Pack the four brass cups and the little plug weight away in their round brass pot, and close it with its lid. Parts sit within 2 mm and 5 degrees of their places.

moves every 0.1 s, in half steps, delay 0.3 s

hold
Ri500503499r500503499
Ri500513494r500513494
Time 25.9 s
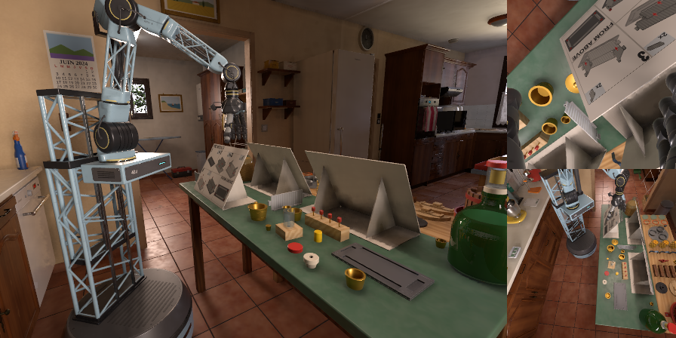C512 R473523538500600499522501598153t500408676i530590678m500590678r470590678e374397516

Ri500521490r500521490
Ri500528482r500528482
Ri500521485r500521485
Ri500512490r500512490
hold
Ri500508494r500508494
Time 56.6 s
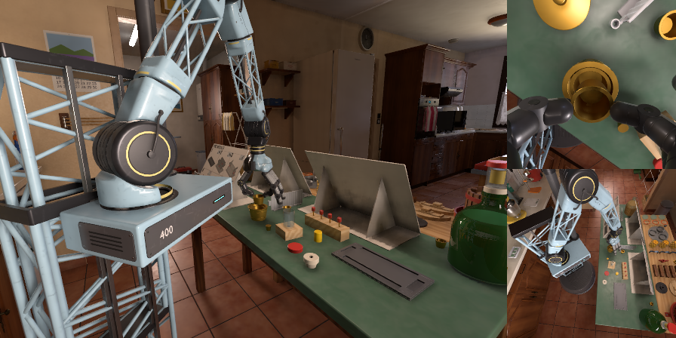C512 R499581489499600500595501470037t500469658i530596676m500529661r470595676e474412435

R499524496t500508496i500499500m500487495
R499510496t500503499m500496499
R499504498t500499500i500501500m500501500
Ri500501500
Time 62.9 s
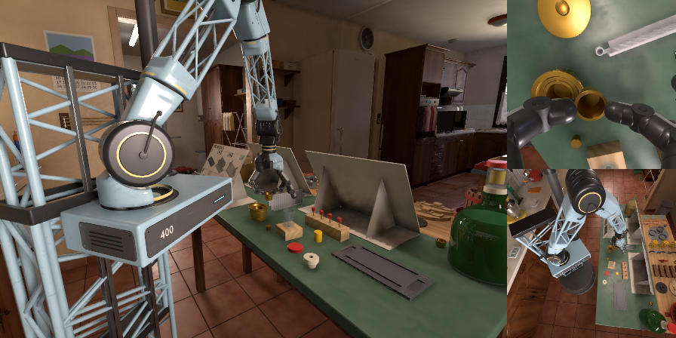C512 R509579492499600508600500505028t500473659i530595676m500524661r470598675e484413428

R497516497
hold
R498498501500500500500
R500498500
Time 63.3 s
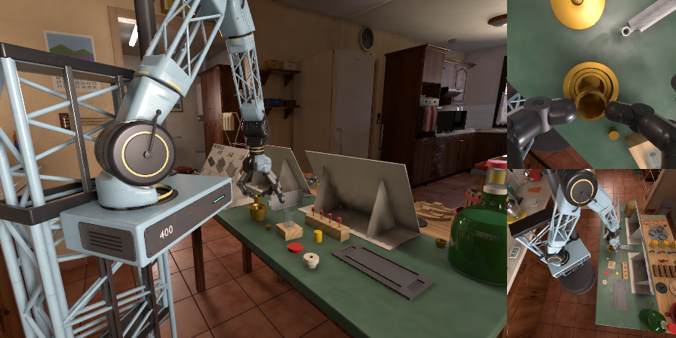C512 R499580489500600507599501487028t500473659i530595676m500524661r470598675e477411431

hold
R500510500
R498522501
R500534500
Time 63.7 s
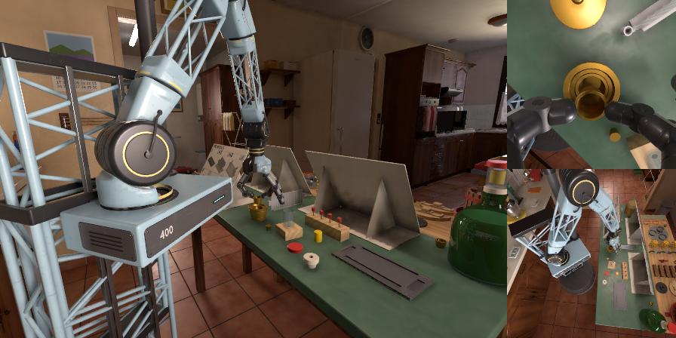C512 R499581489500600506599501487028t500473659i530595676m500524661r470598675e477412431

R499536498
R499530498
R502522499t500507497m500488495
R502512499t500503499m500496499
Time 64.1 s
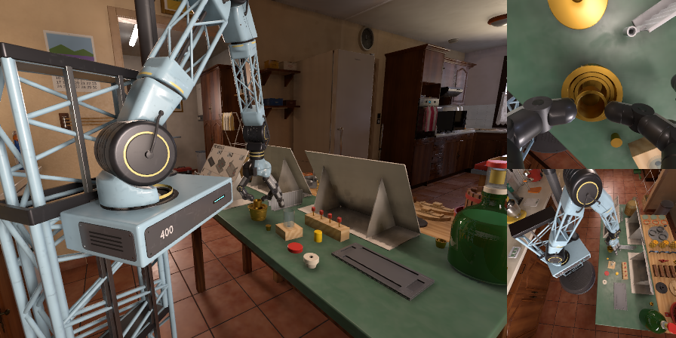C512 R499586489500600506599501487028t500473659i530595676m500524661r470598675e479414435

Rt500499500m500501500
hold
Rt500498500m500501500
Rt500498500m500502500
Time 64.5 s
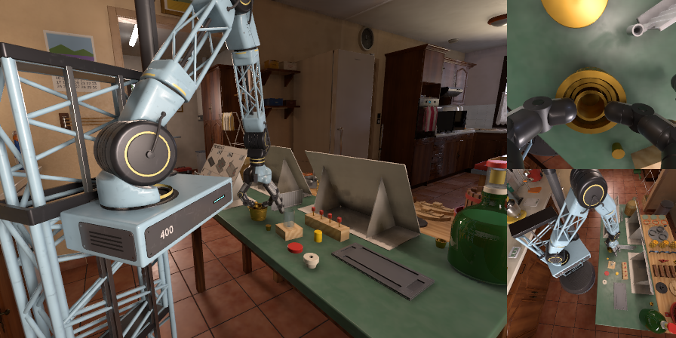C512 R499591489500600506599501487028t500473659i530595676m500524661r470598675e481417439

Rt500496500m500504500
Rt500495500
Rt500495500
R500498500t500496500m500503500
R500486500
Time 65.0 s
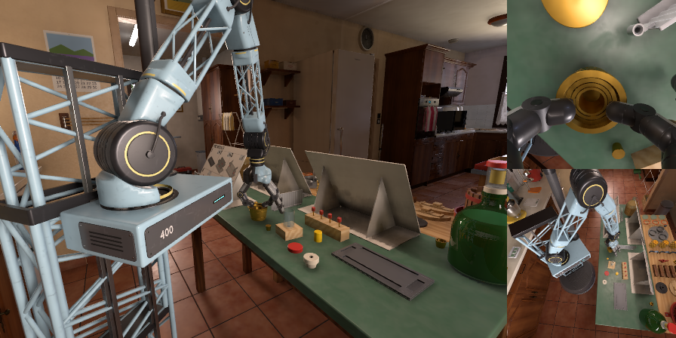C512 R499591489500600506599501487032t500471658i530595676m500526661r470598675e481417439

R500472500t500501500i500504498r500503498
R500454500t500502500i500516491m500500499r500514491
R498446501t500503500i500520488m500499499r500520487
R498452501i500519488r500519487
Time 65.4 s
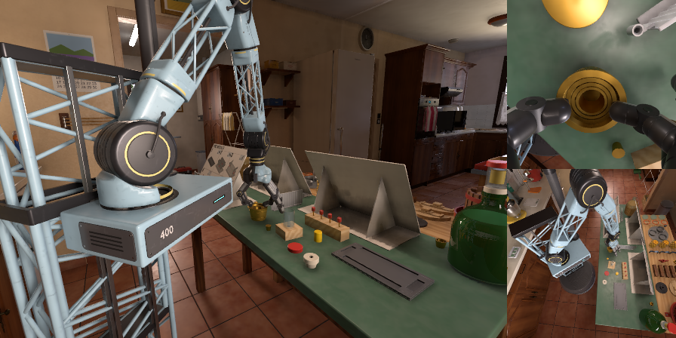C512 R499590489500600506599501487039t500467658i530595676m500529661r470598675e480416438

R500466500i500514490r500514490
R500482500i500510492r500508493
Ri500508494r500505496
hold
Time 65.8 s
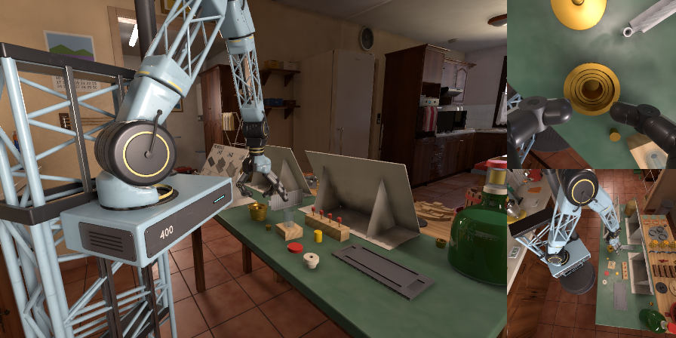C512 R499579489500600506599500487037t500469658i530613666m500529660r470616664e476411430

R500500500r500502498
hold
Rt500493507i500495504m500507507
Rt500476518i500485511m500526517r500503497
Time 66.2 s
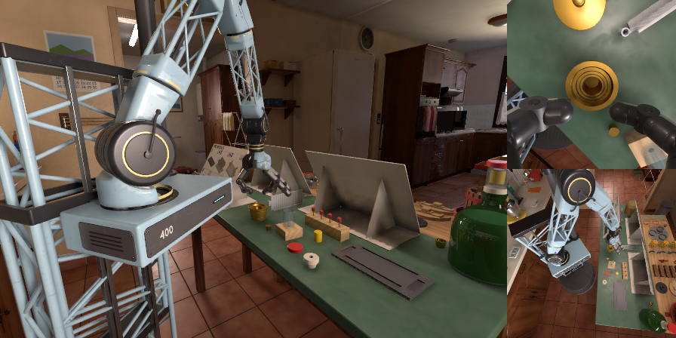C512 R499577489500600506599501487037t500469658i530624657m500529660r470624657e475410429

Rt500453520i500478516m500548519r500503497
Rt500451513i500472516m500553511
Rt500459502i500478512
Ri500486506m500517498r500503497
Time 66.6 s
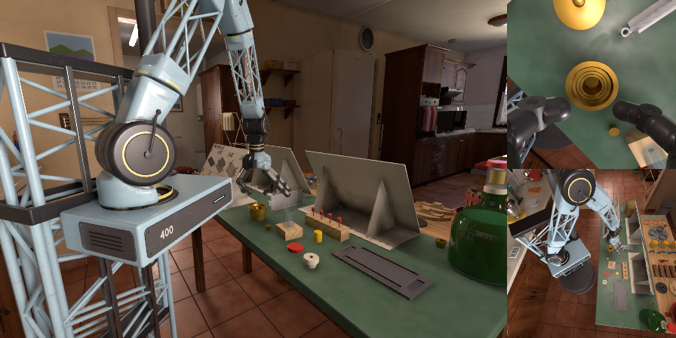C512 R499577489500600506599501487051t500463665i530619662m500537668r470621660e475410429

Rt500488497m500505499
Rr500503497
R500496500t500500499i500498500m500499499r500505495
R505482496t500505500i500495500m500495500
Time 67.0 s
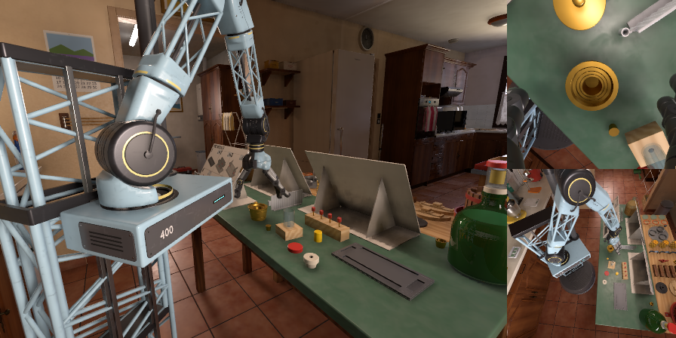C512 R499577489500600506599501487153t500412678i530592678m500589679r470620661e475410429

R512462492t500508500i500492500m500492500
R522436484t500510500i500490500m500490500
R532418476498500501500t500510500i500489500m500489500
R544410468t500509499i500489499m500490499
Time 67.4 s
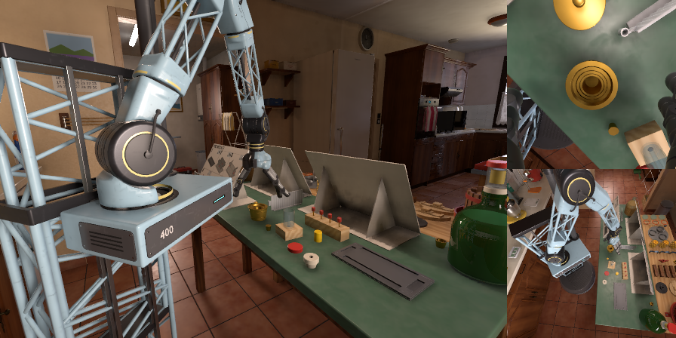C512 R499576489500600506599501487153t500410676i530588678m500588678r470619662e474409427

R555412464496498501500t500507499i500489499m500490499
R565416460494498500500t500506500i500490500m500490500
R569420461494498500500t500506500i500490500m500489500
R572424458494498502500t500507500i500489501m500489500
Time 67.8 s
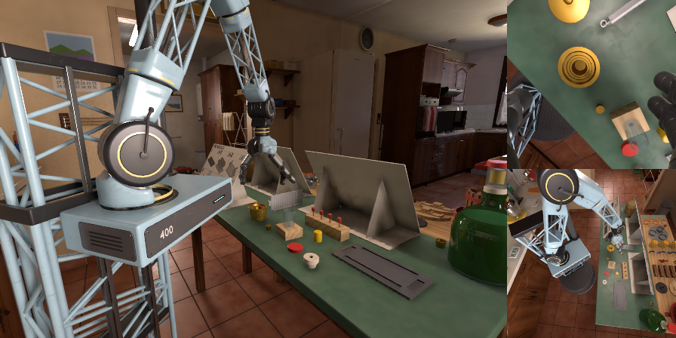C512 R506560484500600506599501487130t500421677i530575678m500575679r470619662e468403415

R576428457494498502500t500508500i500488500m500489500
R581434459494498500500t500509499i500488500m500489500
R587436463494498500500t500509500i500488500m500488500
R591442464494498500500t500509500i500489500m500488500
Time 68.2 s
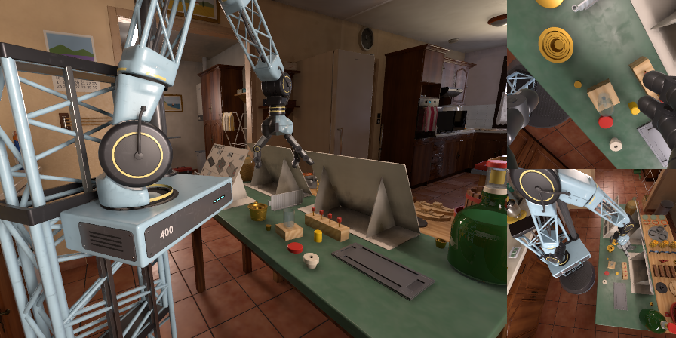C512 R520542476500600503599501489111t500428676i530563678m500562678r470619662e463399405

R593450463494498500500t500510500i500488500m500488500
R594456461494498500500t500510500i500488500m500488500
R597462457t500510500i500488500m500488500
R599470457496500499500t500510500i500495500m500490500
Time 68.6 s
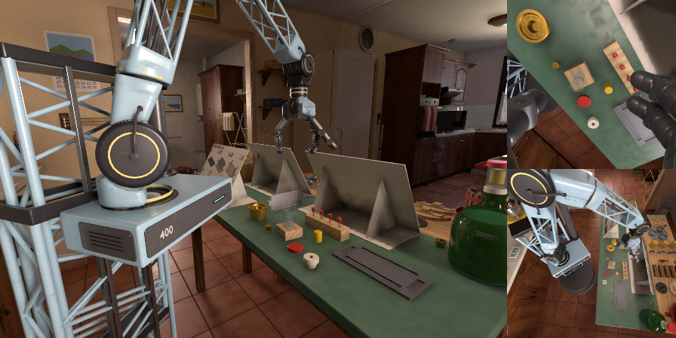C512 R538528467499600499600501490089t500437676i530549678m500549678r470619662e465399402

R598476459494498500500t500510500i500495500m500495500
R601482461494498500500t500511500i500496500m500496500
R606488459496498499500t500512500m500498500
R607490460496498499500t500512500
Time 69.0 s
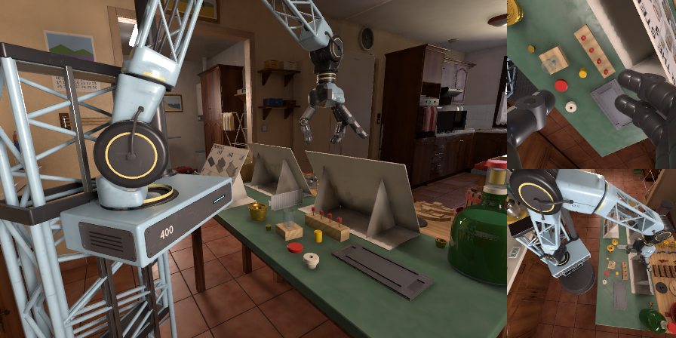C512 R559520458499600496600501491065t500448676i530536678m500536678r470619662e474402402

R606492465496498499500t500503499i500496499m500497499r500505496
R607500467495498498500t500501500i500499500m500499500r500505495
R608508462495498498500t500502500m500501500
R607514460496498499500t500504500i500499500m500499500
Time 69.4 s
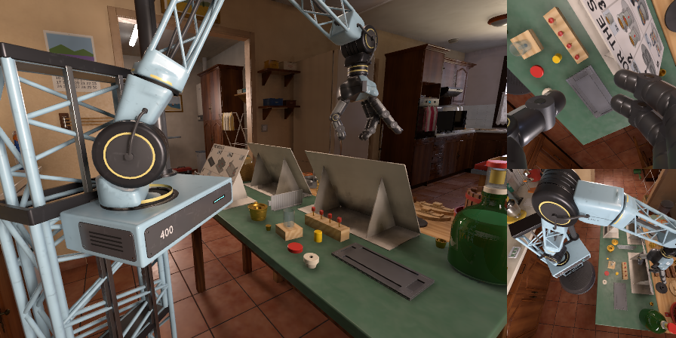C512 R582516450498600492600501493049t500460676i530532678m500532678r470619662e488408403

R605520461496498499500t500508498i500495499m500495499r500501499
R601534461t500502500i500501500m500501500r500505495e577562496
R594546461497498497500t500501500r500503497e575564495
R590558460495498498500r500503497
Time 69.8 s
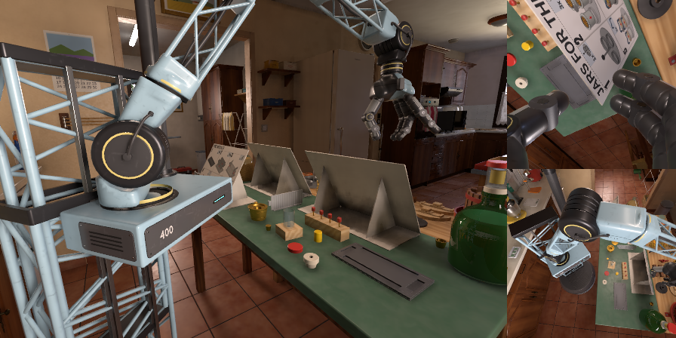C512 R605517442498599489600502494046t500463676i530531678m500532678r470620662e504418404

R583566465
R570574465497496497500r500503497
R560580464
R544592474497498499500r500505496
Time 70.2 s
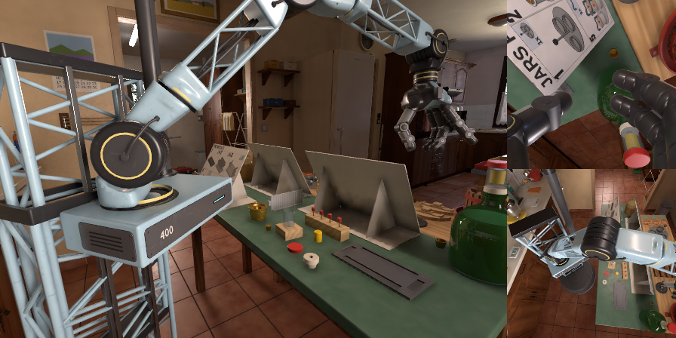C512 R626526434498599486600502496043t500466676i530531678m500532678r470618663e521433404

R531602481497498499500
R520606485
R512604485r500505496
R505606490499498498500r500504496
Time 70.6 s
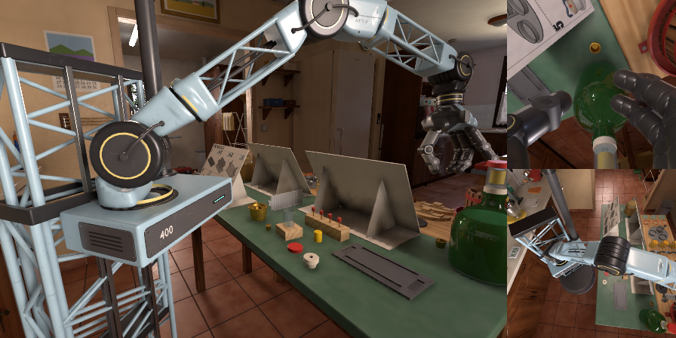C512 R640543427498599484600502497044t500466676i530532678m500532678r470616664e533448404

R501606496
R494590500r500504496
R490572501r500503497
R488554502
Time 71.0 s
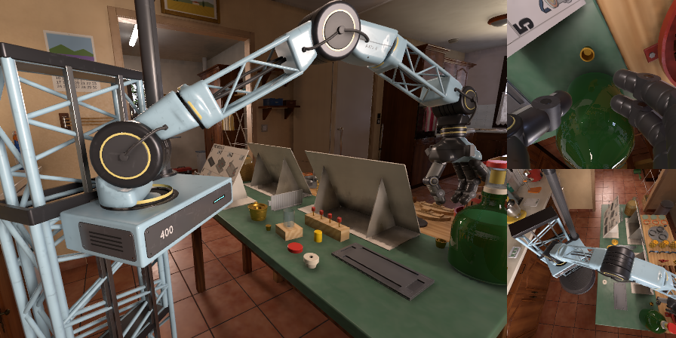C512 R643567424498599483600502498044t500466676i530532678m500532678r470622660e540458404

R488542502
R494522502r500503497
R498506501
Rr500503497
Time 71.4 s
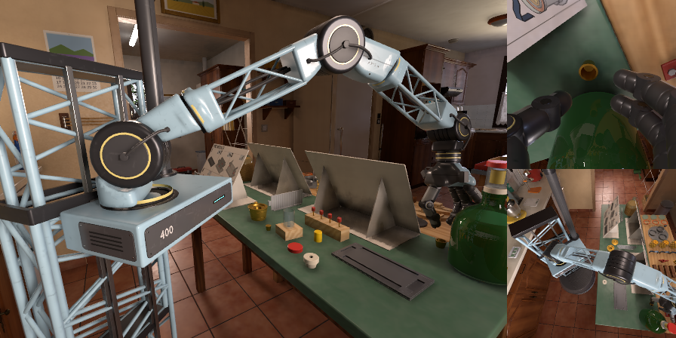C512 R641583424498598483600501499044t500466676i530532678m500532678r470620661e542464406

Rr500503497
R500502500r500503497
R499514503500502500500r500506494
R500526506500504500500
R500538506500506500500
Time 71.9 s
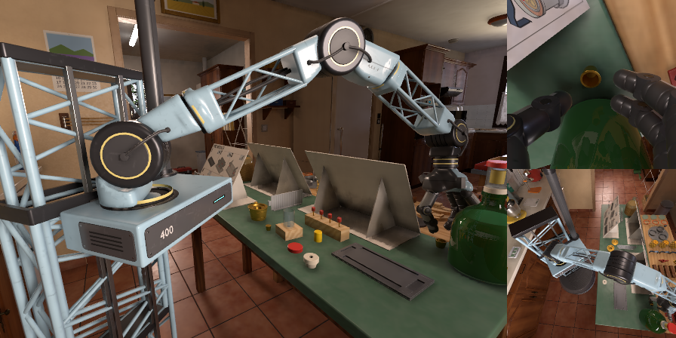C512 R641586424499599483600501499044t500466676i530532678m500532678r470618663e543465406

R499544504499508498500t500501500i500499500m500499500
R499538503t500505500i500495500m500495500
R498526501
R499512498
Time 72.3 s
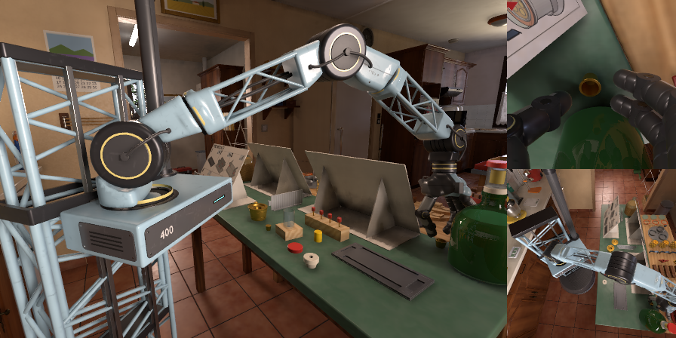C512 R641591425498599483600501496044t500466676i530532678m500532678r470619662e544468407

Rt500504500i500495500m500496500
R500500500t500504500m500496500
Rt500504500i500496500m500496500
Rt500504500i500495500m500496500
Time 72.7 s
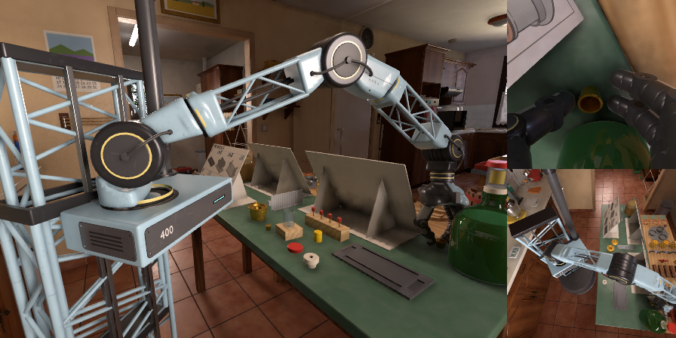C512 R641597425499598483600500494035t500470676i530528678m500528678r470619662e545471408

Rt500504500m500496500
Rt500499500i500496500m500496500
R500498500t500499500i500496500m500501500
R500492500i500496500m500501500
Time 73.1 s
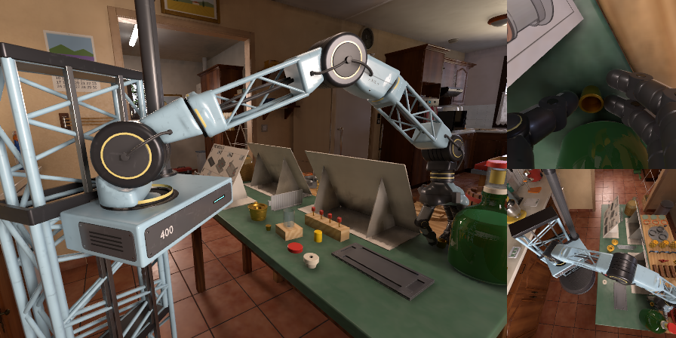C512 R641597425499598483600500494027t500473676i530524678m500524678r470619662e545471408

R500484500i500496500
R500470500500496500500i500496500
R499460498501494502500i500496500
R501460497501494502500i500496500
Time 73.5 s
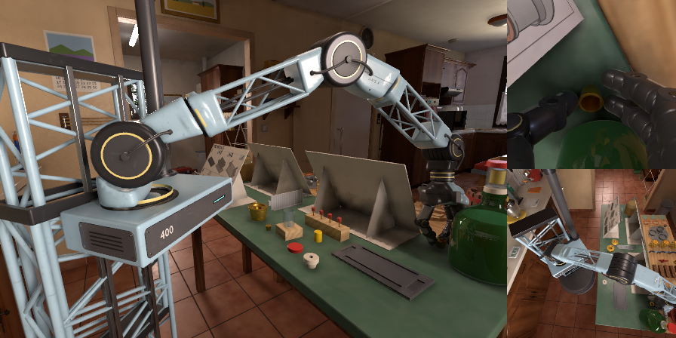C512 R641596425499598483600500494028t500473676i530518678m500524678r470619662e545471408

R502468499500494500500i500495500
R502482499i500495500
Ri500495500
Ri500495500
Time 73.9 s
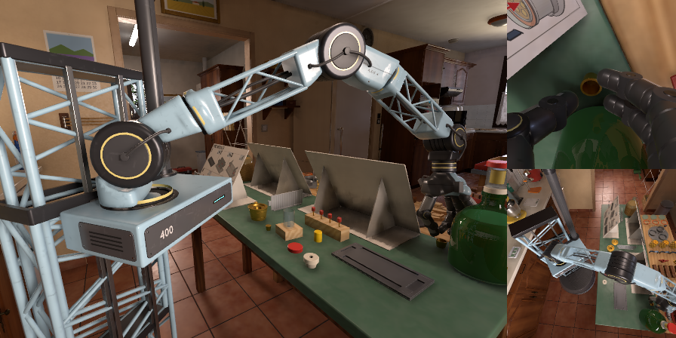C512 R641589425499599483600501498028t500473676i530514678m500524678r470619662e544467407

Rt500503499i500499499m500497499
R498500501t500508498i500497498m500493498r500503498
Rt500503500i500499500m500496500r500506495
Rt500503501i500499501m500496501
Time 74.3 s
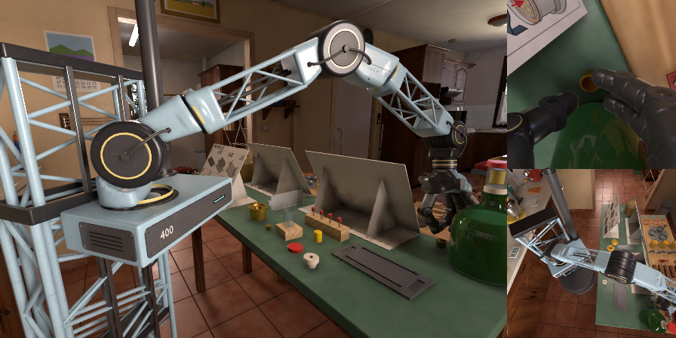C512 R641587425499599483600501499028t500473676i530508678m500524678r470619662e543466407

Rt500502501m500497501
Rt500504500m500495500
Rt500505500m500494500
Rt500505500m500495500
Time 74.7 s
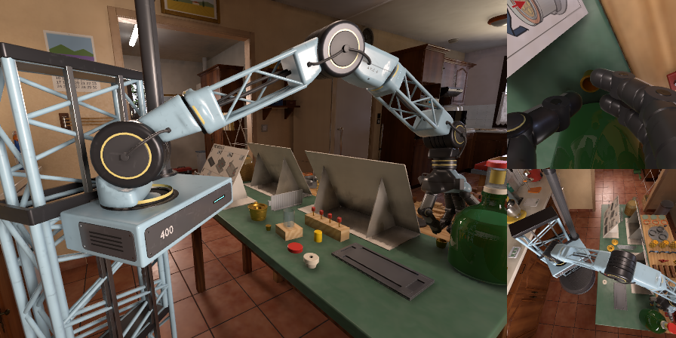C512 R641587425499599483600501499019t500477676i530507678m500519678r470624658e543466407

Rt500504500m500495500
Rt500505500m500495500
Rt500500501i500508500m500502500
Rt500496500i500512500m500507500
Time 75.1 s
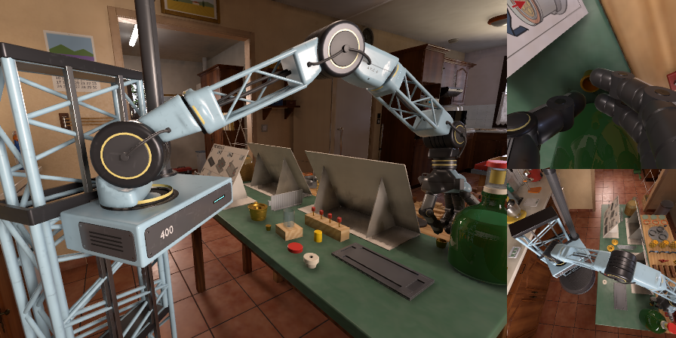C512 R641587425499599483600501499008t500482676i530507678m500513678r470624657e543466407

Rt500491500i500514500m500512500
Rt500489500i500514500m500513500
Rt500487500i500513500m500513500
Rt500489500i500511500m500510500
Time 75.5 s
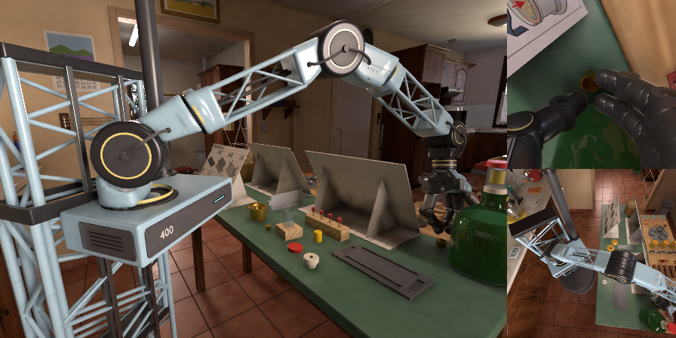C512 R641587425499599483600501499009t500482676i530514678m500515678r470624657e543466407

Rm500507500
hold
hold
hold
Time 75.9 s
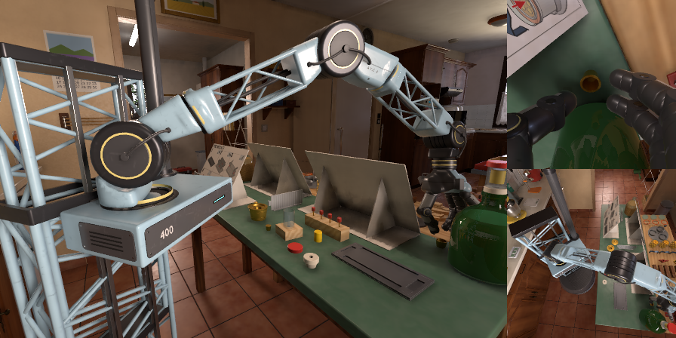C512 R641587425499599483600501499036t500470676i530529678m500529678r470624657e543466407

R500502500
R498514501500502500500
R498528501500504500500
R498538501500506500500e510522499
R501538502500508500500e511526496
R500530500e508520499
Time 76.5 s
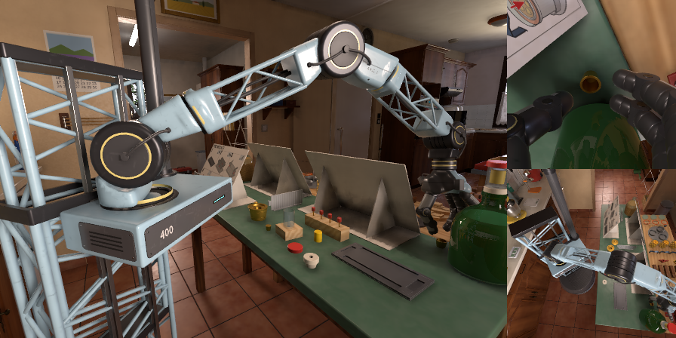C512 R641589425499599483600501498041t500467676i530531678m500531678r470624657e543466407

R498522501
hold
hold
hold
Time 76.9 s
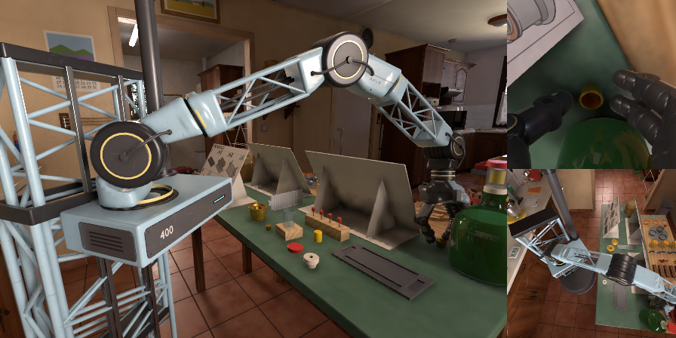C512 R641597425498598483600501494041t500467676i530531678m500531678r470624657e545471407

Rt500502500i500499501m500498500
Rt500505500i500496501m500495500
Ri500496500
Rt500505500i500495500m500495500
Rt500505500i500494500m500495500
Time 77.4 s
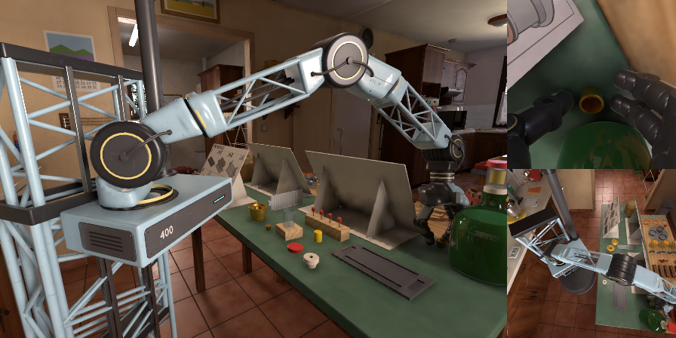C512 R641597426498599483600500494040t500468676i530531678m500530678r470624657e545472407

Rt500505500i500495500m500495500
Rt500505500i500495500m500495500
Rt500501500i500494500m500499500
Rt500499500
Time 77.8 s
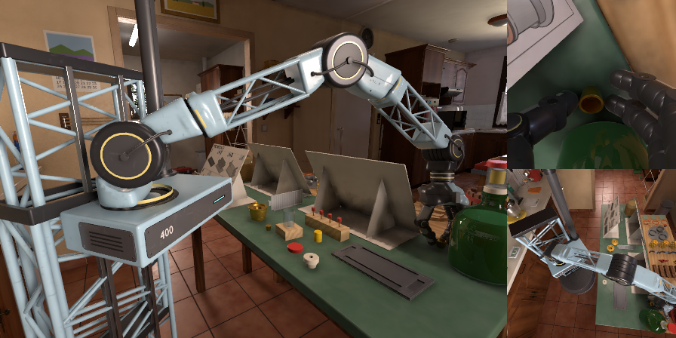C512 R641597426499599483600500494028t500473676i530527678m500524678r470624657e545471407

Ri500495500
Ri500495500
Ri500495500
Ri500495500
